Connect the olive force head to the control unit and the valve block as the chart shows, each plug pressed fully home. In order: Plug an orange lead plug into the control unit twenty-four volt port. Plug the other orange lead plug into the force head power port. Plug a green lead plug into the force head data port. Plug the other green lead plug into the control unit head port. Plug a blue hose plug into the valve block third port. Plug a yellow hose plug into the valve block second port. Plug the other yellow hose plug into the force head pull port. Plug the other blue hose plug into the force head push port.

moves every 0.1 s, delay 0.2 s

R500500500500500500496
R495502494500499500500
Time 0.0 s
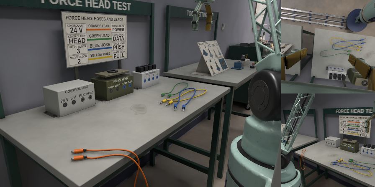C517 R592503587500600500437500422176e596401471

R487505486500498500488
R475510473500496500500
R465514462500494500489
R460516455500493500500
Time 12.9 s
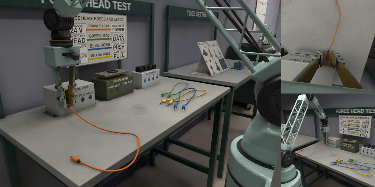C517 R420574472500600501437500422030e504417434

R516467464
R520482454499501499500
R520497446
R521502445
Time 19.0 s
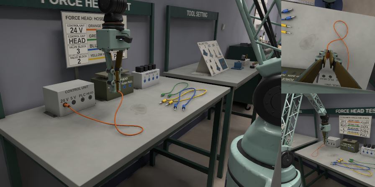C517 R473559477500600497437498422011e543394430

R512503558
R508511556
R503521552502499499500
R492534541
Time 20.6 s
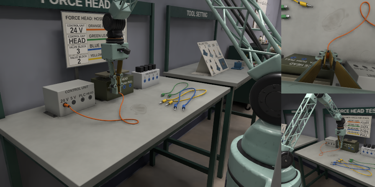C517 R468576524501600499438500422011e529413462

R497501503
R497500502
R497500502501500501500
R496500503
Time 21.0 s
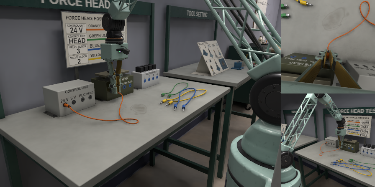C517 R467576525501600499438500422011e528414463

R496499503
R496500503
R495500504
R494500505
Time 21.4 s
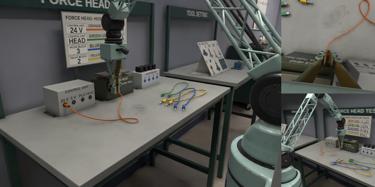C517 R466576526500600500438500422011e528414463

R494500505
R493500505
R493501506
R494500505
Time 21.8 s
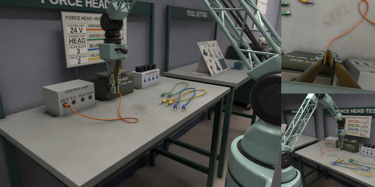C517 R464576527501600499438500422011e527416464

R494500505
hold
R495501503
R497501502
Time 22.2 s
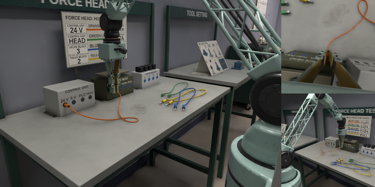C517 R464576527501600499438500422011e526416464

R499500501501500501500
R500500500
R501500499
hold
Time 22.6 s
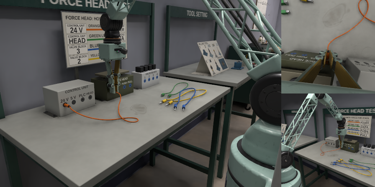C517 R464576527500600500438500422011e527415463

hold
R500500500500500500500
hold
hold
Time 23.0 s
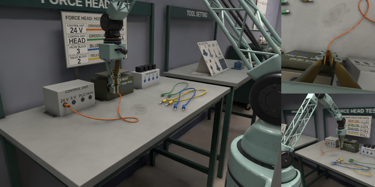C517 R464576527500600500438500422011e527415463

hold
R500500500500500500519
hold
hold
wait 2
